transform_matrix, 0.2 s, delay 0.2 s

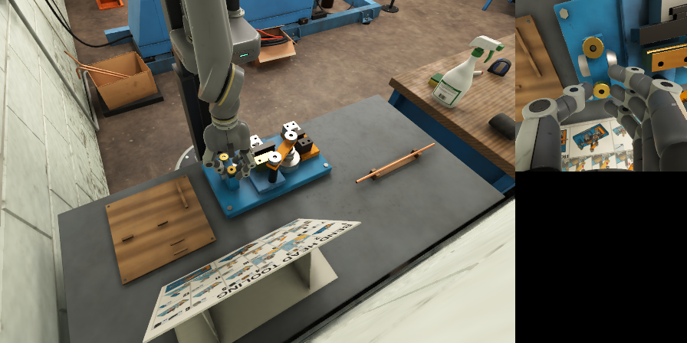R 541 -133 135, 0 1 -100, 25 97 1, 23, tips 0 -23 176, 30 18 177, 0 23 178, -30 16 177. Base. Camera 967 -287 729, -51 29 -81, 47 88 2
matrix: -0.967 0.253 0.002 0.541 0.253 0.967 0.013 -0.133 0.001 0.013 -1.000 0.135; gripper: 0.023; thumb: 0.000 -0.023 0.176; index: 0.030 0.018 0.177; middle: 0.000 0.023 0.178; ring: -0.030 0.016 0.177
base: 0.000 0.000 0.000

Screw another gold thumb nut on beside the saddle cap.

matrix: -0.967 0.253 0.001 0.541 0.253 0.967 0.012 -0.133 0.002 0.012 -1.000 0.128; gripper: 0.007; thumb: 0.000 -0.020 0.175; index: 0.030 0.018 0.178; middle: 0.000 0.016 0.177
